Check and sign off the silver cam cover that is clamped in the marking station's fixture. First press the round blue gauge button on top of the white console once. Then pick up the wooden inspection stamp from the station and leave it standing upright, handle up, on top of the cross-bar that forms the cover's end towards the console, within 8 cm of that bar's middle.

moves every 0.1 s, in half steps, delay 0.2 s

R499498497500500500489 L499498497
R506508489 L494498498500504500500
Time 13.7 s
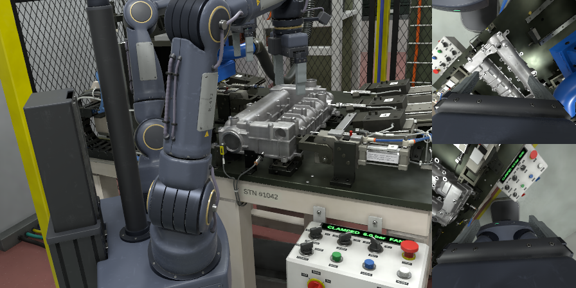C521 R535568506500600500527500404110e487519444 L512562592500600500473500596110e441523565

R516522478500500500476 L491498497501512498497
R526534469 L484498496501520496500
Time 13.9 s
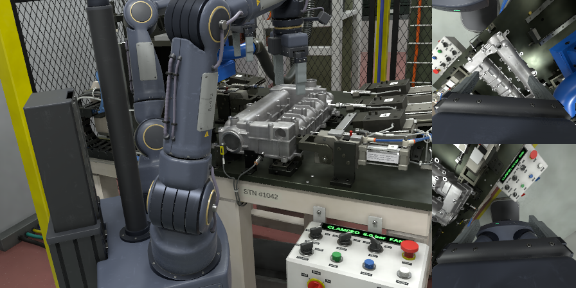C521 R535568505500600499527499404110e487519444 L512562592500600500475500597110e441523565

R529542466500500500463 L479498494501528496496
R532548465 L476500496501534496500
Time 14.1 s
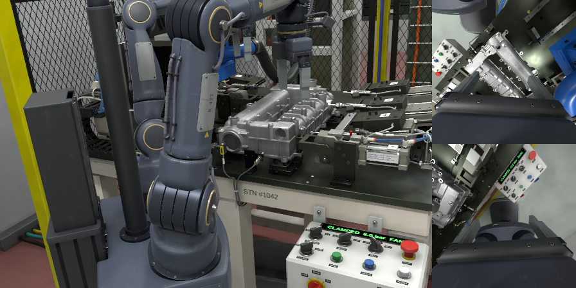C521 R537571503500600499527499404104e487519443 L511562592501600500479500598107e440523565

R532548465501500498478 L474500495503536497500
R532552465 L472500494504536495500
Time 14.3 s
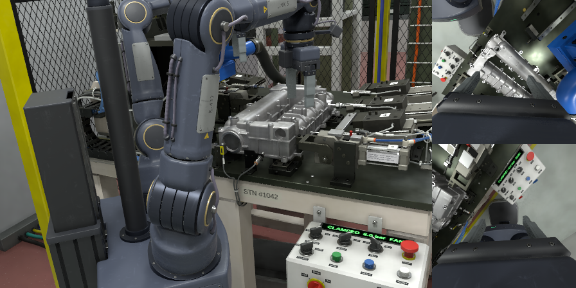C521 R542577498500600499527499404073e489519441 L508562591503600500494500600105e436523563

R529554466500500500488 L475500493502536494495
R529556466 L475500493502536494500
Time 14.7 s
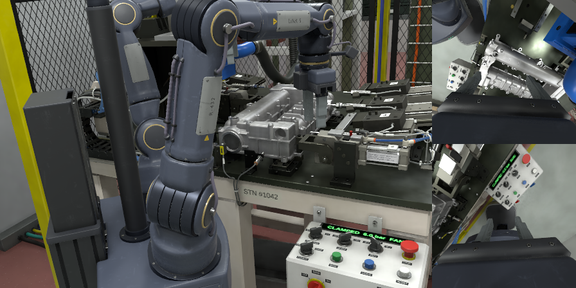C521 R549589491500600499527499404049e491520439 L503563590507600501521498598100e429523561

R528556470501500498489 L472502490504536495495
R527558472 L472500488506536494500
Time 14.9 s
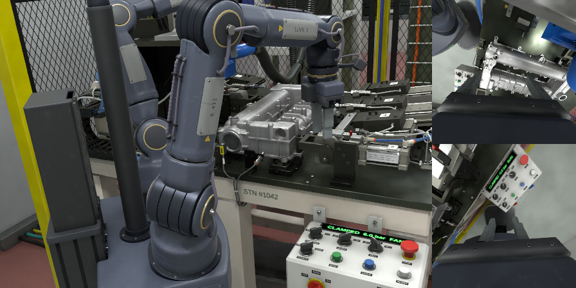C521 R552596488500600499527499404038e493520440 L500563590509600502535495594100e424523560

R525560471500500500489 L472500488506536494500
R523558472 L471500487506536494500
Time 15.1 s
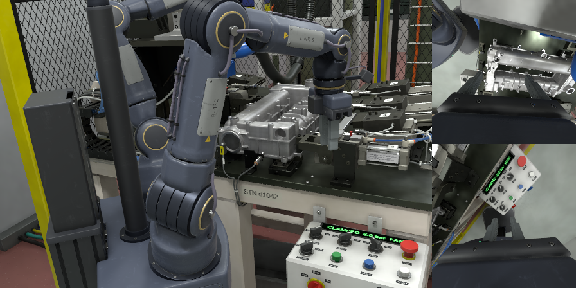C521 R555602485500600499527499404027e495521440 L497563589511599502547493588095e420524559

R523558472500500500491 L471502485506536494495
R523560472 L472502484506534494500
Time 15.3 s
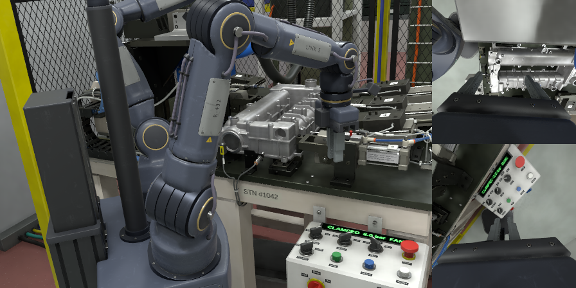C521 R558609482500600499527499404016e498522441 L494564587514599503559489580095e416525558

R525564473501500498495 L473502482508534494497
R524564475 L473502480511536493500
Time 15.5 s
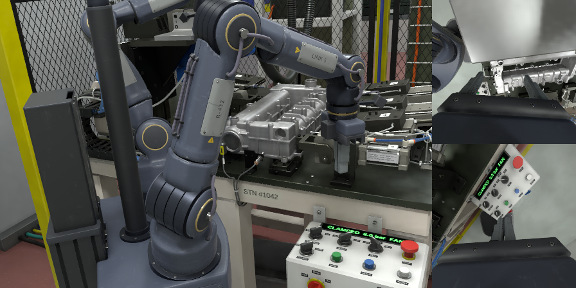C521 R561616479499600499527499404003e501523443 L492564586517599503568486572090e411527557

R522564474 L472502477511536493497
R521562476 L472502477511534493500
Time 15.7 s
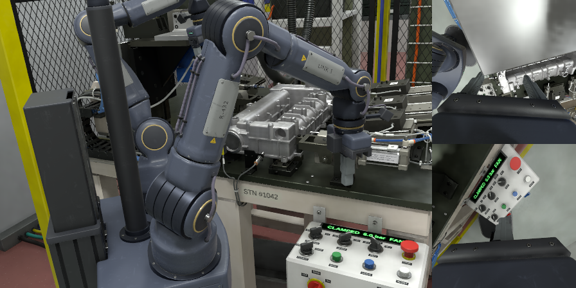C521 R563621477500600499527499404000e502524443 L490564584519598504575483564087e409528556

R521564476e537520522 L470502477511534493497
R520562480 L471502475513534494500
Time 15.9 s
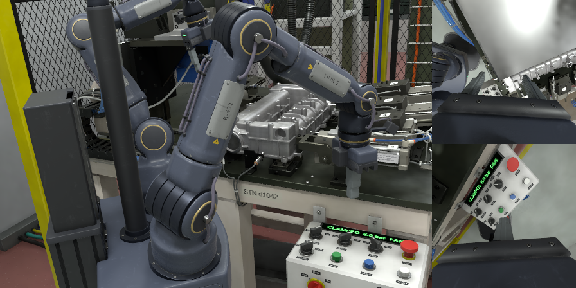C521 R565628474500600499527499404000e506525445 L487565582522597506582478553084e404530556

R518562481 L469502474515532495497
R518562481 L468504471517532493500
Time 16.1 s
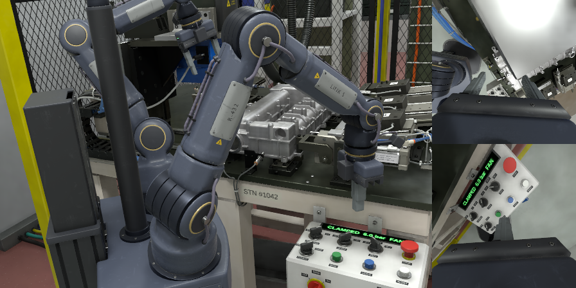C521 R568637472500600499527499404000e512529448 L483565579526596507589473538081e396535556

R517560483 L468506470517532493496
R514556484 L470506466519532494500
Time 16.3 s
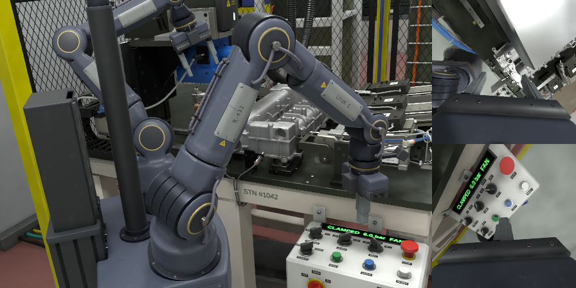C521 R570644470500600499527499404000e517532449 L480566576530595510592469525078e391539556

R508540488 L474506467518528496500
R505526493 L473506463521528495500
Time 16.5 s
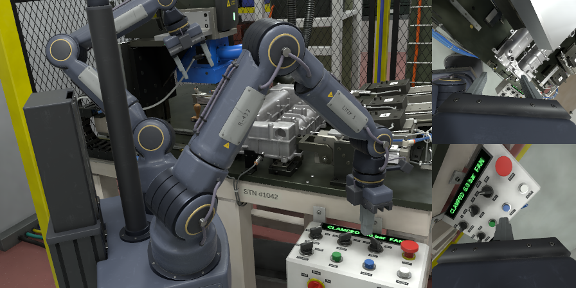C521 R572650468500600499527499404000e521535450 L477567573533593513593465511074e386544556

L470504459523528495500
L467506456526526499500
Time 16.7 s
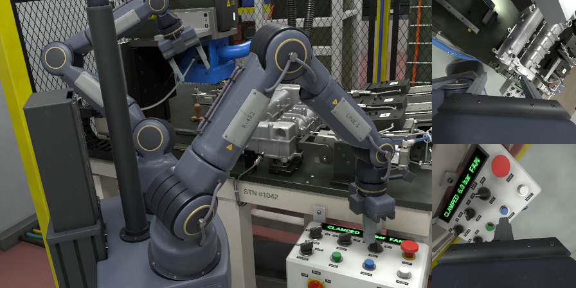C521 R573653467500600499527499404000e523536451 L474568569537592517593463499074e382548557

L469506457528524499503
L469506455529522502500
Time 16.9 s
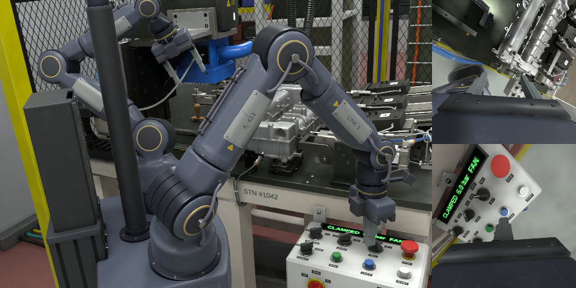C521 R573654467500600499527499404000e523537451 L471568566539590520592462488074e380551557

L471508456529520502500
L472510454530518504495
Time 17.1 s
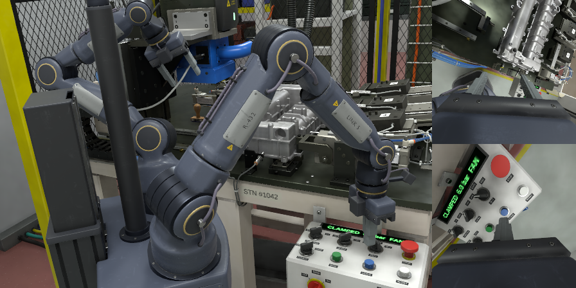C521 R573653467500600499527499404000e523537451 L468569561541587527590464476075e377555558

L471508451531516507500
L470508449531514509500
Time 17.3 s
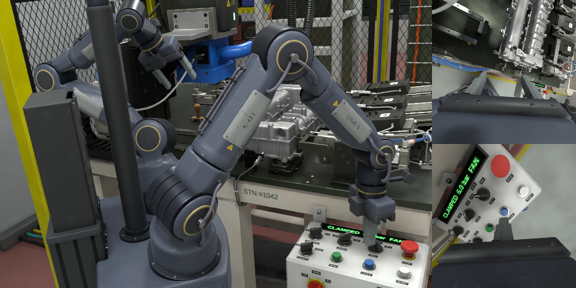C521 R573653467500600499527499404000e523537451 L464570555543583536588470463077e375559559

L471508445532510511505
L472508448531508513500e507478475
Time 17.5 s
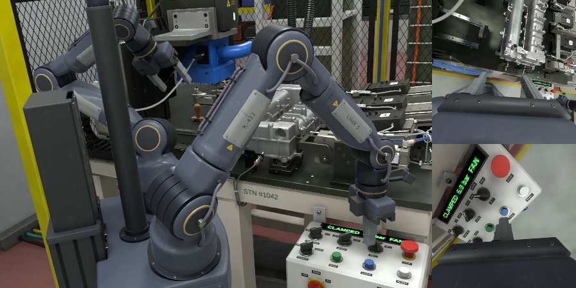C521 R573653467500600499527499404000e523536451 L461571550543579543587478455077e375559559

L475508451527506514500
L480506461521504514500
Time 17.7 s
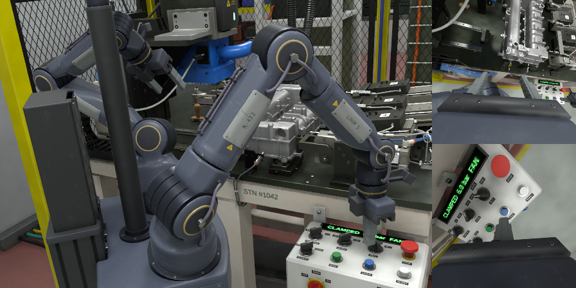C521 R573653467500600499527499404000e523536451 L459572545541576550586485452072e375558558

L486502474513502511500
L493500485506500506500
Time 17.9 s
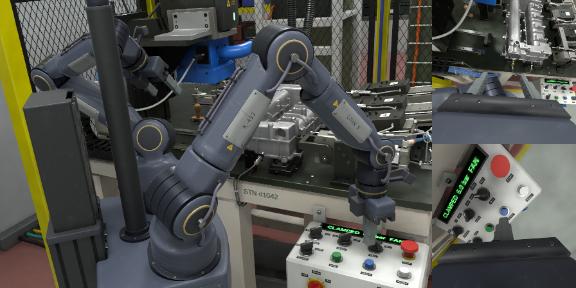C521 R573653467500600499527499404000e523536451 L456573541539573557586494449072e376556555

L496500494
L498500499500500500500
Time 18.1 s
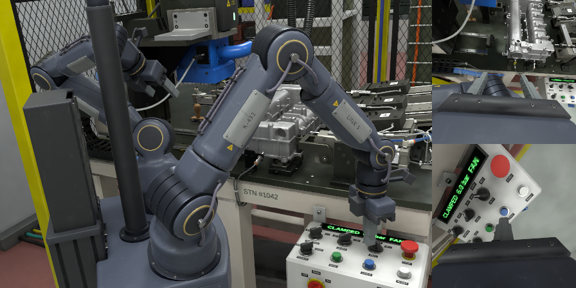C521 R573653467500600499527499404000e523536451 L455573538536571560586500448072e377553553

hold
hold
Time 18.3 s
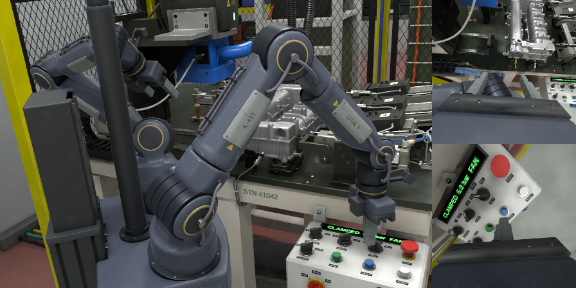C521 R573653467500600499527499404000e523536451 L455573538536571560586500449072e377553552

R501514498
R501534496
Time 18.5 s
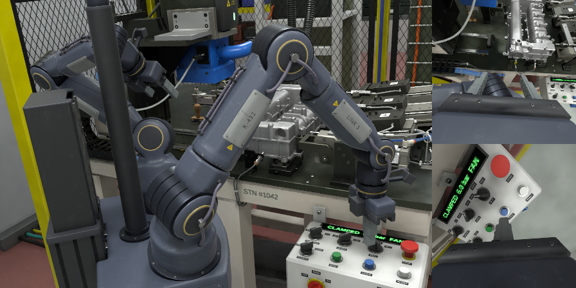C521 R573653467500600499527499404000e523536451 L455573538536571560586500448072e377553552

R501548496
R501554498
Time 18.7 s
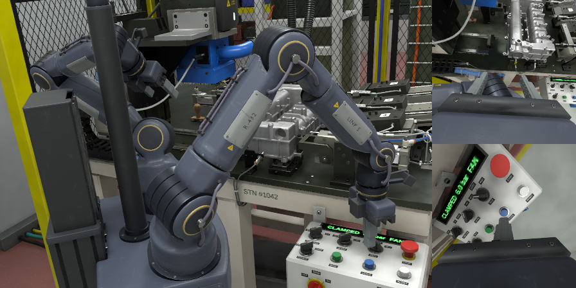C521 R573656467500600499527499404000e524537451 L454573538536571560586500448072e377553552

R501548498
R500534500
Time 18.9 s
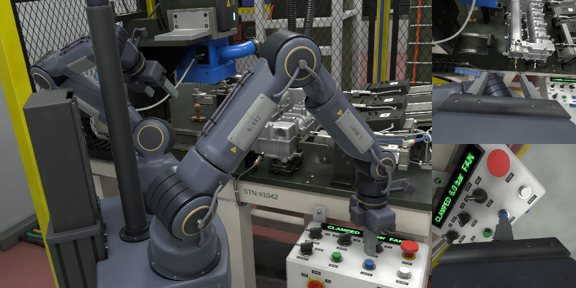C521 R573663467500600499527499404000e529542453 L455573538536571560586500448072e377553552

R497518501
R497508501
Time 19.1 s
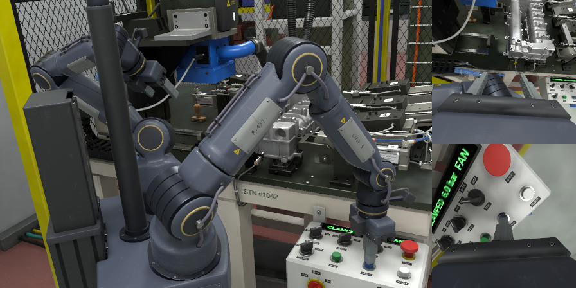C521 R573666467500600499527499404000e530543453 L455573538536571560586500448072e377553552

R497494501
R498474499
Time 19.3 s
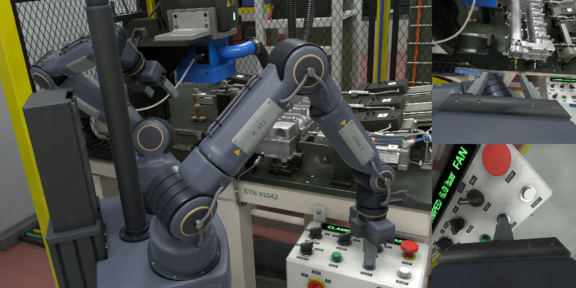C521 R573667467501600499527499404000e531544454 L454573538536571560586500448072e377553552

R498444499
R498418499
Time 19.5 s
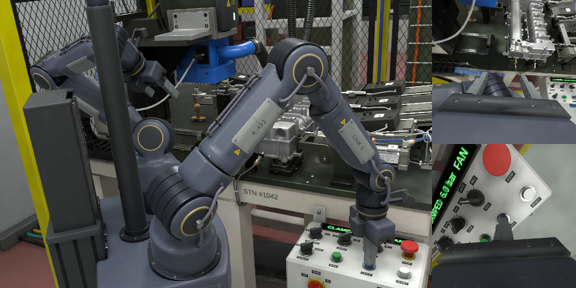C521 R573666467500600499527499404000e531544454 L455573538536571560586500448072e377553552

R498402499
R496398499
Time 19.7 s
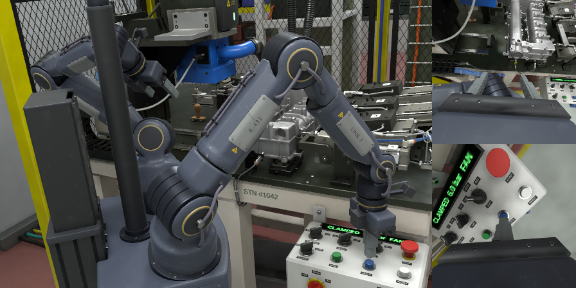C521 R573656467500600500527499404000e525538451 L455573538536571560586500449072e377553552

R494398498
R491394497
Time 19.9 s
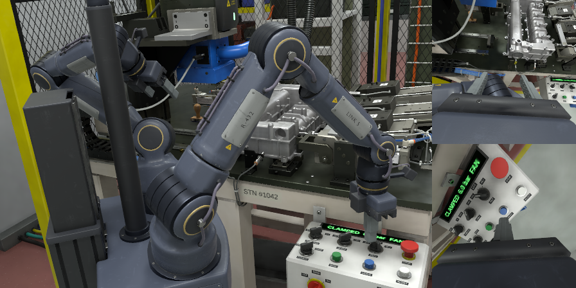C521 R573645467500600500527500404000e519533448 L455573538536571560586500449072e377553552

R487396495
R487398495
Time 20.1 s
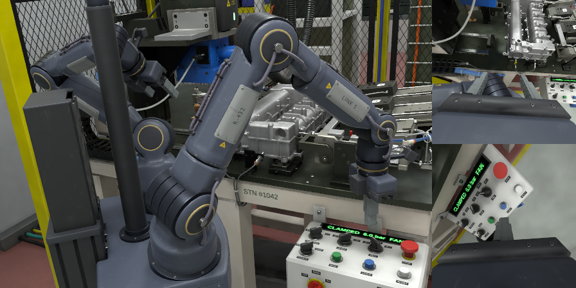C521 R572637466501600500527500404000e516531446 L455573538536571560586500449072e377553552

R487400495
R487400495
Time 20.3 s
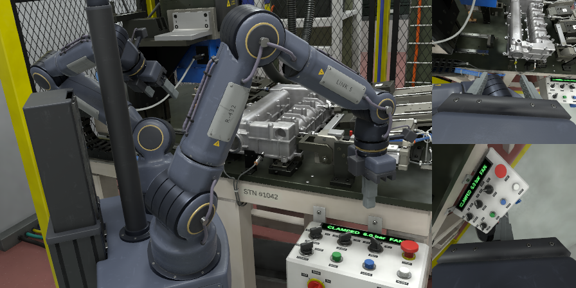C521 R571623466501600500527500404000e507525441 L455573538536571560586500449072e377553552

R487398495
R487396495
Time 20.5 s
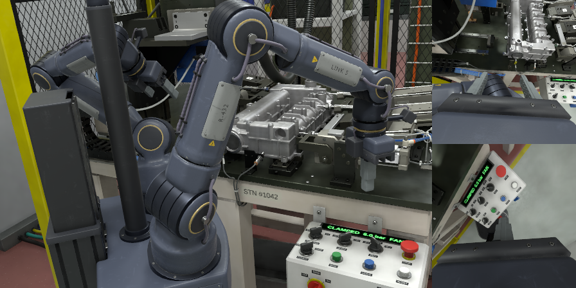C521 R569612465501600500527499404000e502523437 L455573538536571560586500449072e377553552

R485396495
R480394495
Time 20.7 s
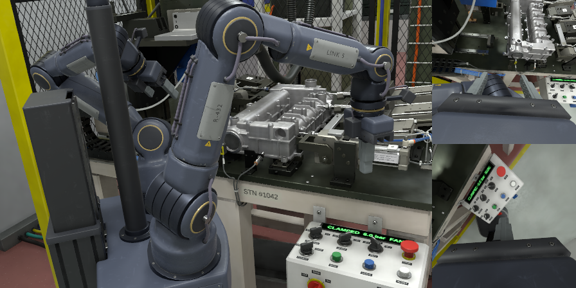C521 R568601465501600500527499404000e498522434 L455573538536571560586500449072e377553552

R476394496
R473396497
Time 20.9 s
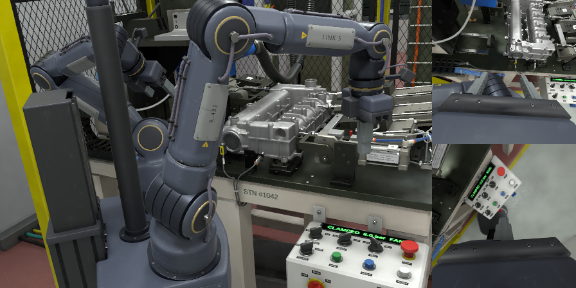C521 R566592464501600500527500404000e497521433 L455573538536571560586500449072e377553552

R474404495
R476412491
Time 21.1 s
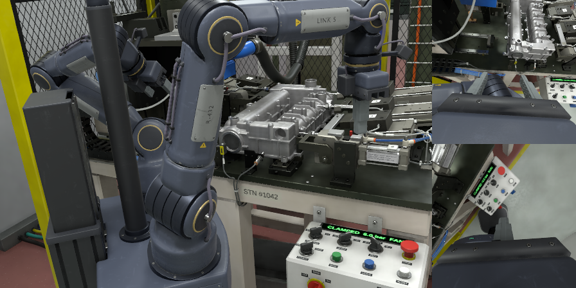C521 R563578464501600500527499404000e493521429 L454573538536571560586500449072e377553552

R481432493
R487452495
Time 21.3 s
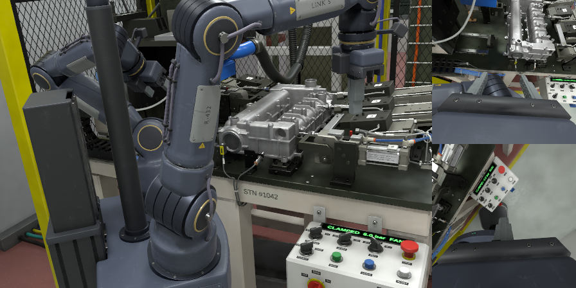C521 R561570463501600500527500404000e492520428 L454573538536571560586500449072e377553552

R492474499
hold
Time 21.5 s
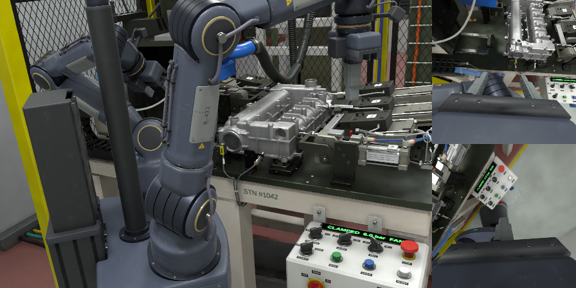C521 R559562462501600500527500404000e490520428 L454573538536571560586500449072e377553552

hold
R500500500
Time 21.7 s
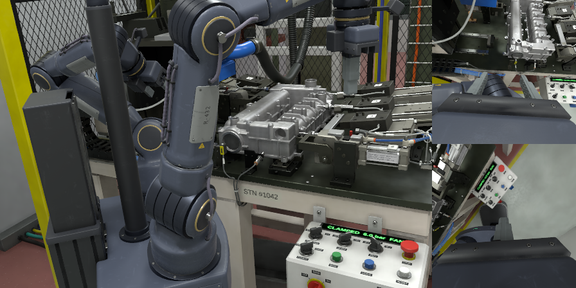C521 R558561462500600500527499404000e490520428 L454573538536571560586500449072e377553552

R500502500e497502508 L500502500
R500508500e497508508 L500508500e501510498
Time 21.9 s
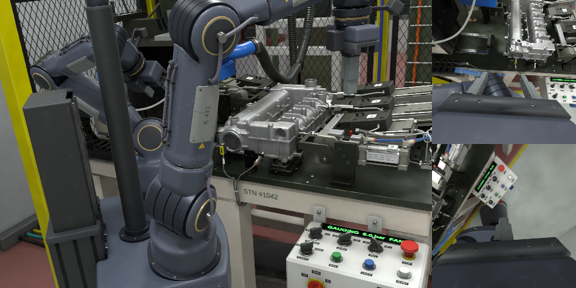C521 R558561462500600499527499404000e490520428 L455573538536571560586500448072e377553552

R500516500e499518502 L500516500e501518498
R501524498e500526500 L499524497e500526500
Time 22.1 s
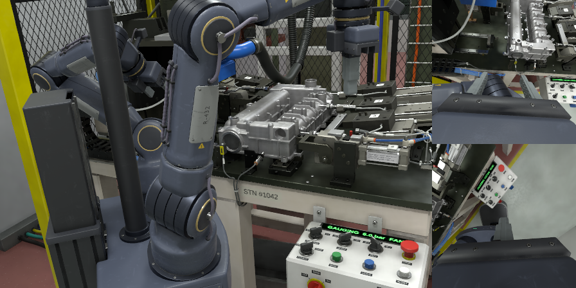C521 R558562462500600499527499404000e490520428 L455573538536571560586500448072e377553552

R500532500e500534500 L499532497e500534500
R498540499e500540500 L500538500e500540500
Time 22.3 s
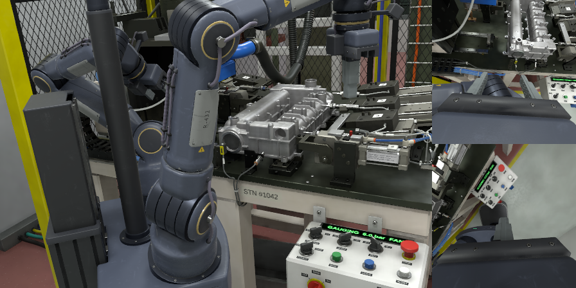C521 R558565462500600499527499404000e490524429 L455576538536571560586500448072e377557552

R498546499e498542499 L499546502e500544500
R500552500e499542497 L500554500e497546501
